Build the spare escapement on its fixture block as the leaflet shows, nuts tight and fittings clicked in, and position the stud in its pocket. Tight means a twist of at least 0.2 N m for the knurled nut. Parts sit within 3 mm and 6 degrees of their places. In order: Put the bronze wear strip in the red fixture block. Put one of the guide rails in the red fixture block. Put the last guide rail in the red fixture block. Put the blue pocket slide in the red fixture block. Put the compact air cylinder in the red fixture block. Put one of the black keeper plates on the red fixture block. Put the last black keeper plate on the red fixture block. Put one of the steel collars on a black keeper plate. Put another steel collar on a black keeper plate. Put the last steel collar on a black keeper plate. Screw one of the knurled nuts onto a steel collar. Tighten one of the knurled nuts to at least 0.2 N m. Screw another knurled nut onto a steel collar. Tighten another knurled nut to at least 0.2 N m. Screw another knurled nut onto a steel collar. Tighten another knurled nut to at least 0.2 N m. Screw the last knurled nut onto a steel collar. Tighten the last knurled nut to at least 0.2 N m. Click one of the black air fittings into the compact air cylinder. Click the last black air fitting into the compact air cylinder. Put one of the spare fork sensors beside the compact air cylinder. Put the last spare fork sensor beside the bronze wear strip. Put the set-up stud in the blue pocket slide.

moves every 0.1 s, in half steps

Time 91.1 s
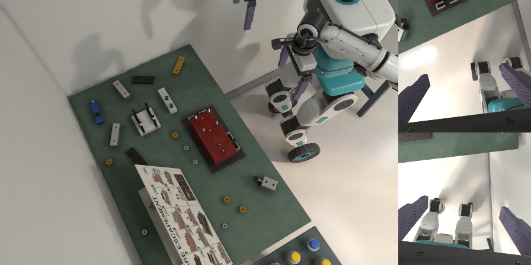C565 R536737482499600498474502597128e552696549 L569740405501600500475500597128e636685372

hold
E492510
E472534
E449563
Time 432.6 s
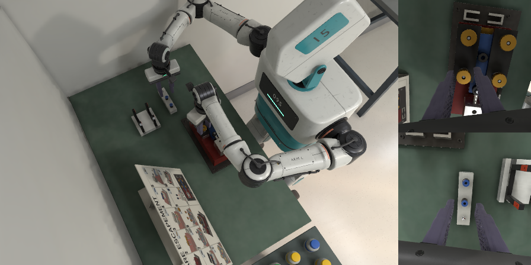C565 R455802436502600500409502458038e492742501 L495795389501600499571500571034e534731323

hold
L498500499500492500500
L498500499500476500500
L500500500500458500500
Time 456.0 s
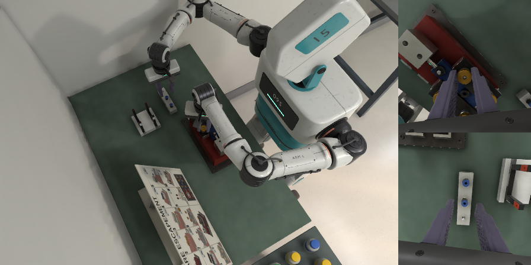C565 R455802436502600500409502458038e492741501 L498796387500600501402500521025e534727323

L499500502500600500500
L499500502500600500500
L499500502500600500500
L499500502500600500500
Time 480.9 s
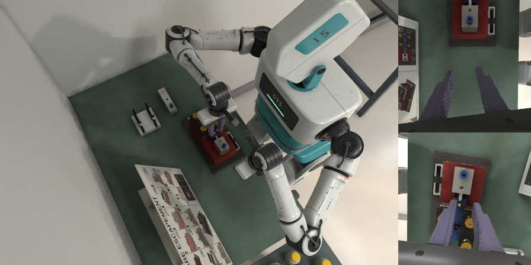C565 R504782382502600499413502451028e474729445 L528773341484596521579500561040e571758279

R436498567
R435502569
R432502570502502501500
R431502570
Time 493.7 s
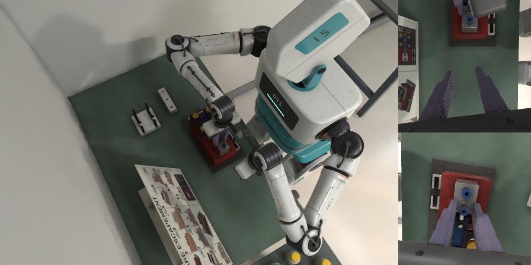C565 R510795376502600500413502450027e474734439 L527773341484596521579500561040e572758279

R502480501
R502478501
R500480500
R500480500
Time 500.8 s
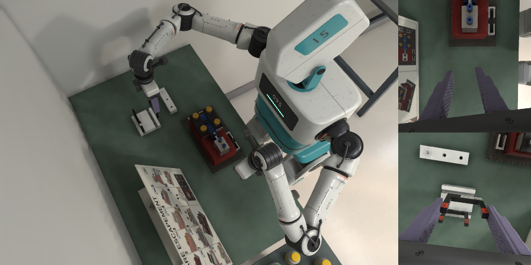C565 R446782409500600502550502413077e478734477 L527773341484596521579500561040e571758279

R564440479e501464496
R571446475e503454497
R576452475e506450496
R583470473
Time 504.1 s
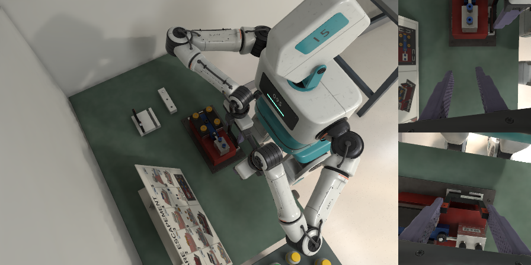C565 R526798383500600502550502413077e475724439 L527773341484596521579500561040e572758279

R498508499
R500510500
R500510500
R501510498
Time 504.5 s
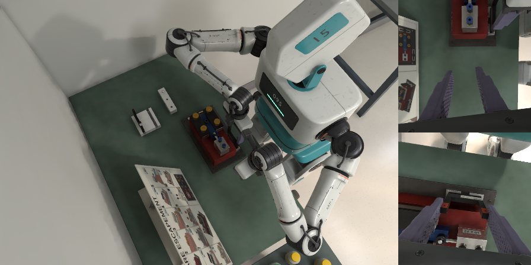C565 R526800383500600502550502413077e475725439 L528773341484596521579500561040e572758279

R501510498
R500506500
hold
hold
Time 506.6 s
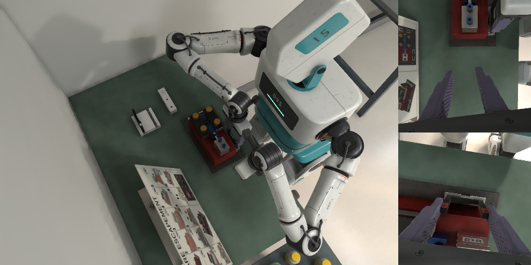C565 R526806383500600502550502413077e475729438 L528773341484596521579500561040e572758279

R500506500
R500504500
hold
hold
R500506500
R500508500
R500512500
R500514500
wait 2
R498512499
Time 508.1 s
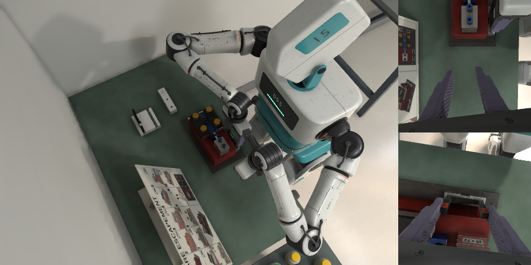C565 R526807383501600502550502413077e475730438 L528773341484596521579500561040e572758279

hold
R498504499499500502500
hold
hold
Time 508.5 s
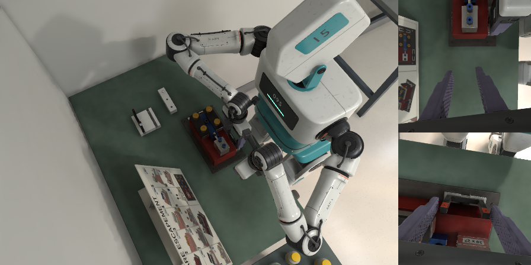C565 R526807383500600502550502413092e475730438 L528773341484596521579500561040e572758279

R500486500
R500472500
R500470500500500500505
R500470500e503476503
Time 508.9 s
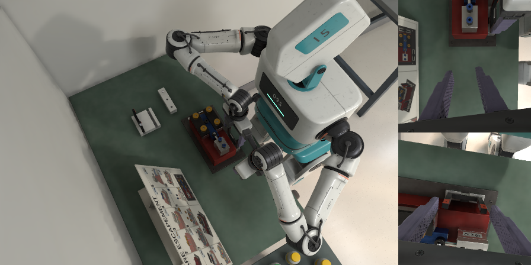C565 R526802383500600502550502413095e475727439 L528773341484596521579500561040e572758279

R500470500
R500468500500500500497
R498458499
R493448502
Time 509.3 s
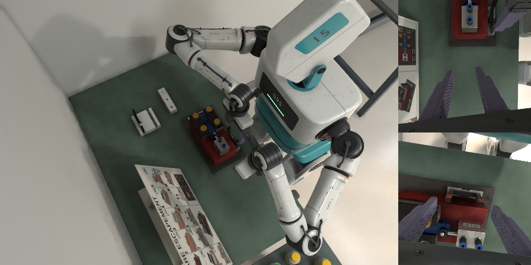C565 R525793383500600502550502413094e475722440 L527773341484596521579500561040e572758279

R475440506502500501507
R452438511
R429460517
R411488519
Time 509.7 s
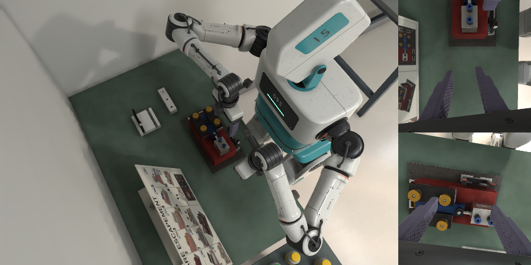C565 R513782386500600502550502413094e476719450 L528773341484596521579500561040e572758279

R403504520e500520571
R401506524500500500500
R404504523
R403504519
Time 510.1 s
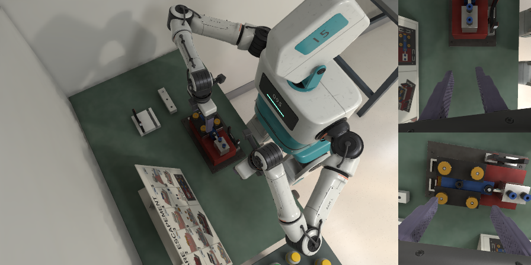C565 R491783390501600502550501413094e476724464 L528773342484596521579500561040e571758279

R404502517
R403502519
R404500523e505504523
R407500526
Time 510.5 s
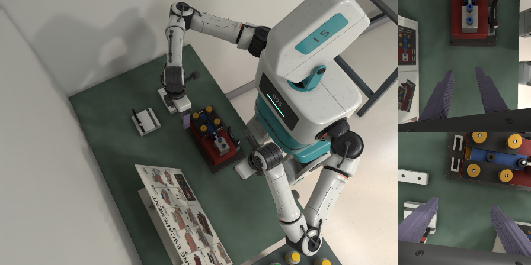C565 R470783395501600502550501413094e477727471 L527773341484596521579500561040e571758279

R408502524
R408506522
R405512519
R404518517
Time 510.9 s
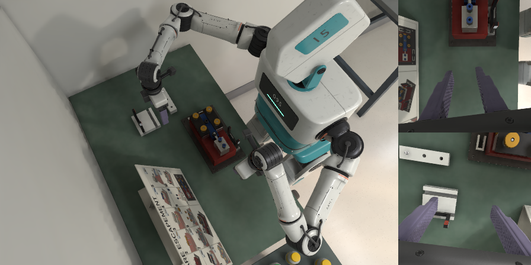C565 R449785400501600502550501413094e477729472 L528773341484596521579500561040e571758279

R409532514e495508484
R418546513
R425546509
R434540508
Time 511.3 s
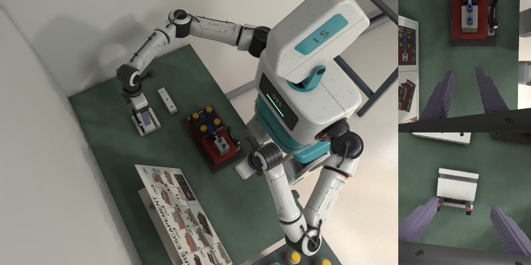C565 R432794403501600502550501413094e475732467 L527773341484596521579500561040e571758279

R449530506
R467522504
R483512501
hold
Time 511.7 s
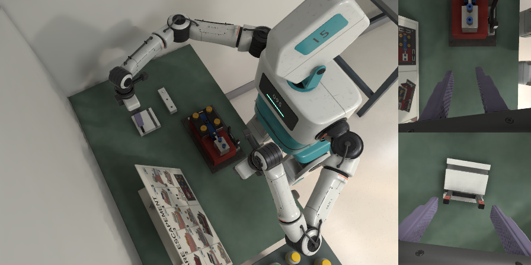C565 R425798404500600502550502413094e474734464 L527773341484596521579500561040e571758279

hold
hold
R499512502
R501524504
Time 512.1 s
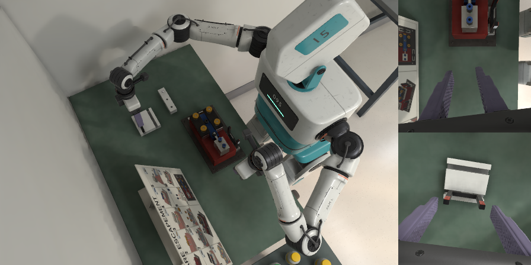C565 R425800404500600502550502413094e474735464 L528773341484596521579500561040e571758279

R501530504
R500528500
R501526498
R501524498
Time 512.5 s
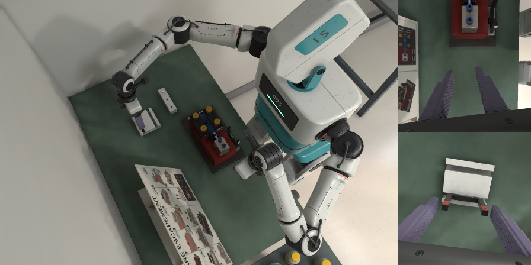C565 R425806404500600502550502413094e474737465 L528773341484596521579500561040e571758279

R500516500
hold
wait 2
R500500500500500500460
R500500500500500500460
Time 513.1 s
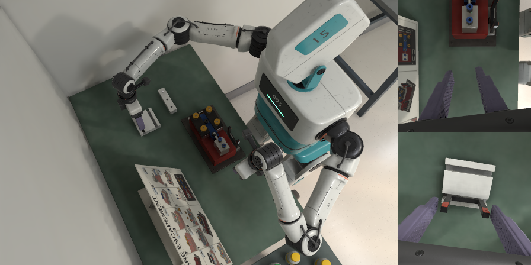C565 R425808404500600502550502413093e474738465 L528773341484596521579500561040e571758279

R500500500500500500460
R500500500500500500460
R500500500500500500490
R500500500500500500490
R500500500500500500490
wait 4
R500492500e500490500
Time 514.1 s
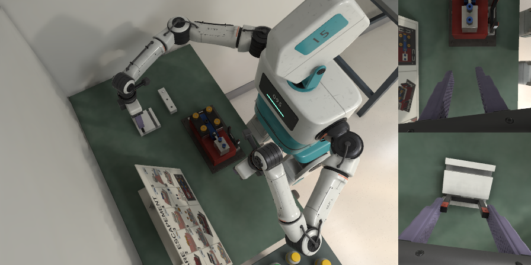C565 R425808405500600502550502413077e474738465 L527773341484596521579500561040e571758279

R500482500
R500478500
R500480500
R500480500
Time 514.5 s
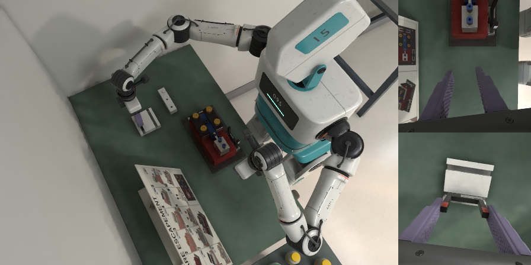C565 R425803405500600502550502413077e474736465 L527773341484596521579500561040e572758279

R502476501500502500500
R509460505500510500500
R518446510500518500500
R527458513500526500500
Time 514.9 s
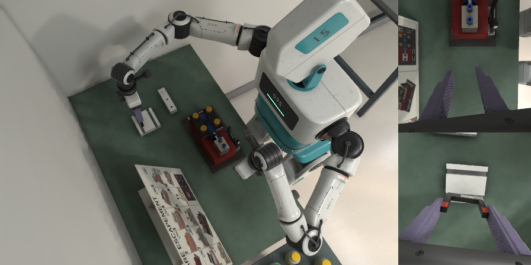C565 R428794406500600502541502409077e475733467 L528773341484596521579500561040e572758279

R534480518501532498500
R535490520501534498500e510492533
R534492518500534500500
R534494518500536500500
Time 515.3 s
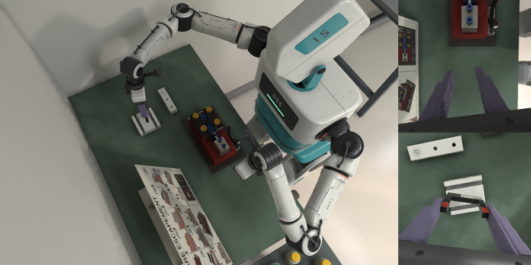C565 R435792411500600502516502401077e477731474 L528773341484596521579500561040e571758279

R536494518501536498500
R536494518499534497500
R537492516500534500500
R537492516500534500500
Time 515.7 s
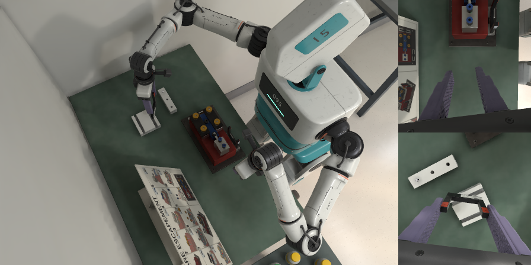C565 R443790415500600502488502401077e480732482 L527773341484596521579500561040e571758279

R535494516501534498500
R535494516501536498500
R537494516501536498500e515492526
R539494517500534500500
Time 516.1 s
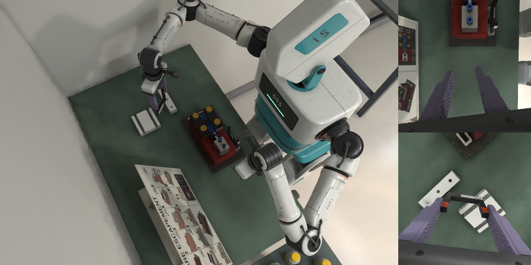C565 R450789420501600501462502408077e483731487 L528773341484596521579500561040e571758279

R537494516500534500500
R537494516501534498500
R539494515501534498500
R551496506500534500500
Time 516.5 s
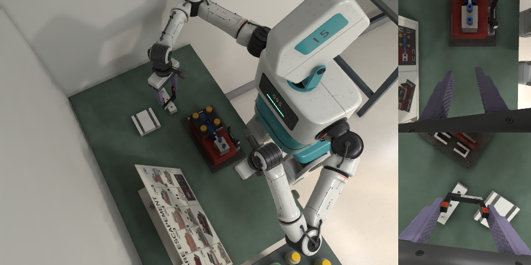C565 R459788424501600501439502421077e486731493 L527773341484596521579500561040e571758279

R562498497500534500500
R575502489501536498500
R586506482499536497500
R592508478499534497500
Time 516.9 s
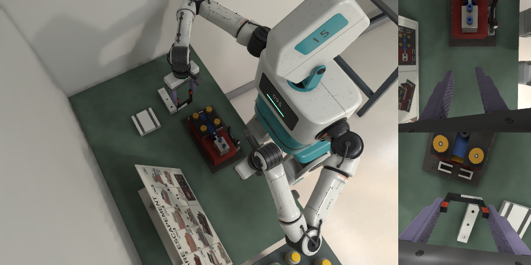C565 R477789422501600500420501440077e488731495 L527773341484596521579500561040e571758279

R585508480501532498500e492488487
R554512484501520498500
R521518488
R507524492
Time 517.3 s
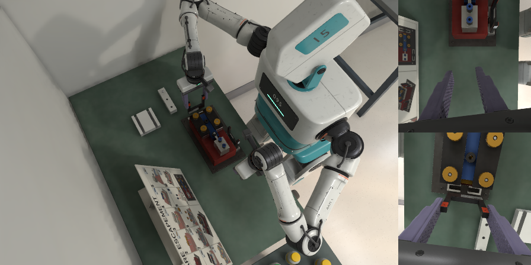C565 R487792419502600500413502450077e486730492 L527773341484596521579500561040e571758279

R504524493
R505522491
R504522493
R501514496
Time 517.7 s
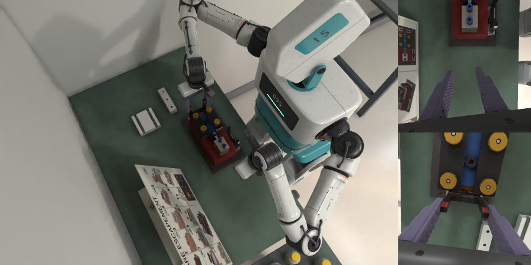C565 R488798417502600500413502450077e485732491 L527773341484596521579500561040e571758279

hold
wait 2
R501502498
R501506498
R500508500
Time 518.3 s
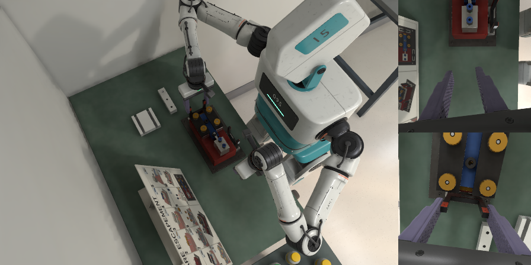C565 R488798417502600500413502450077e484732490 L527773341484596521579500561040e571758279

R500508500
R502508501500502500500
R502508501
hold
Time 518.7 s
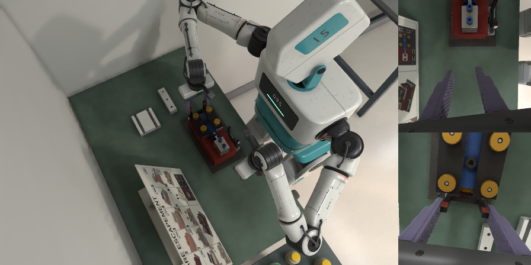C565 R488800417502600500413502451077e484733490 L528773341484596521579500561040e571758279

hold
hold
R500502500
R501504503
R502504501
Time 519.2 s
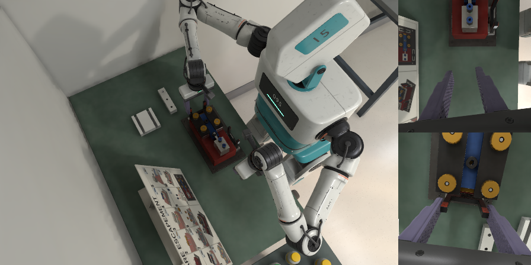C565 R488801417502600500413502451077e485733491 L527773341484596521579500561040e571758279

R500504500
R500506500
hold
R500502500
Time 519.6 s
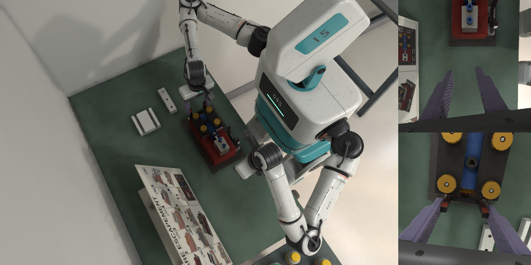C565 R488802417502600500413502451077e485734491 L527773341484596521579500561040e571758279

hold
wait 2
R502502501
R502506501
R502508501
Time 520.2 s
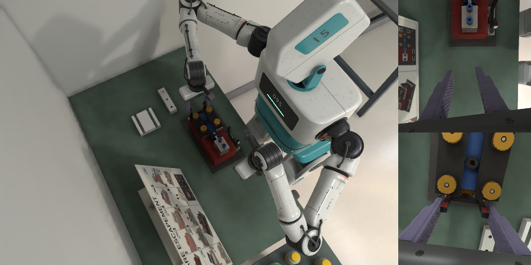C565 R488803417502600500413502451077e485734491 L528773341484596521579500561040e571758279

R500510500
R500510500
R500508500
R500508500
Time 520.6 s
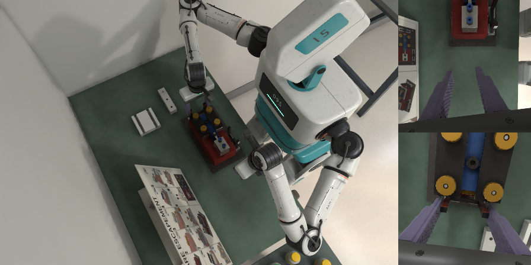C565 R488805417502600500413502451077e484735491 L527773341484596521579500561040e571758279

R500510500
R500510500
R500506500
R500506500
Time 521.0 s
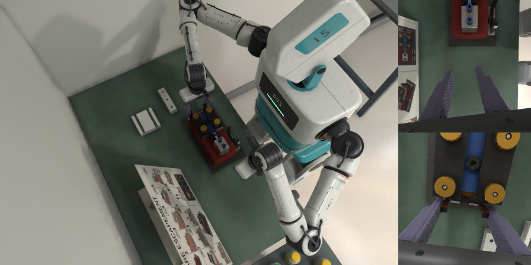C565 R488807417502600500413502451077e484735491 L528773341484596521579500561040e571758279

R499508502
hold
hold
R500506500
R500504500
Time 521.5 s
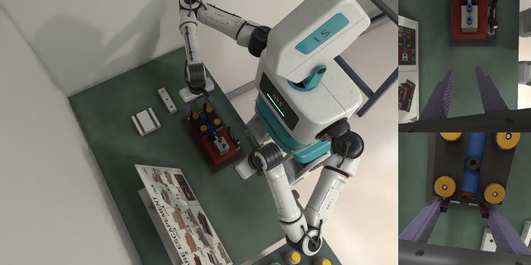C565 R488807417502600500413502451077e484736491 L528773341484596521579500561040e572758279

R500502500
R500500500500500500515
hold
hold
hold
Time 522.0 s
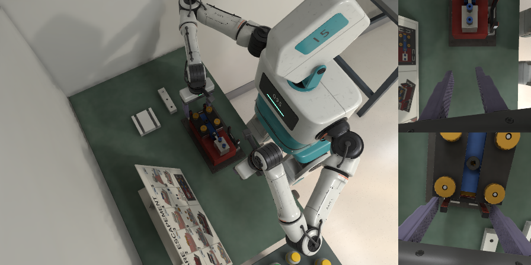C565 R488807417502600500413502451091e484736491 L528773341484596521579500561040e571758279

hold
hold
R500488500
R500474500
R500470500
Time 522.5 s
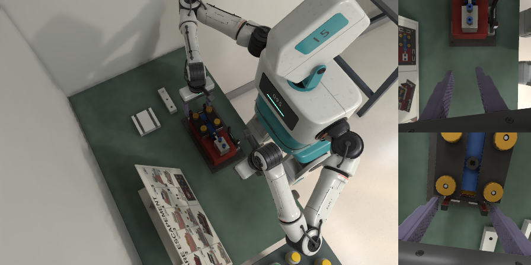C565 R488804417502600500413502451092e484735491 L527773341484596521579500561040e571758279

R499470502
R499470502
R497472501
R491472508
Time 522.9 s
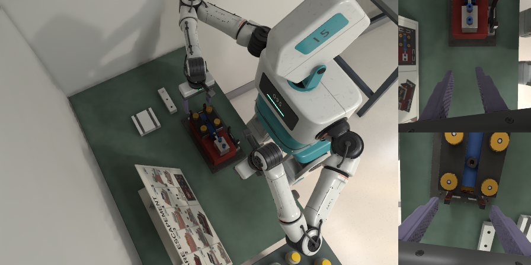C565 R488797418502600500413502451092e485733491 L528773341484596521579500561040e571758279

R482472517500500500460
R465484530500500500460e522494530
R451498539500500500460
R445506545500502500460
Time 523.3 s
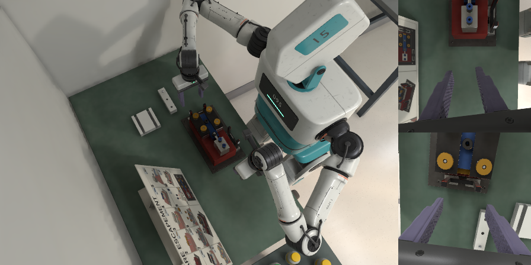C565 R481794423502600500413502451064e489732497 L528773341484596521579500561040e571758279

R444510547500502500460
R445512545502502501470
R446512543
R446512543
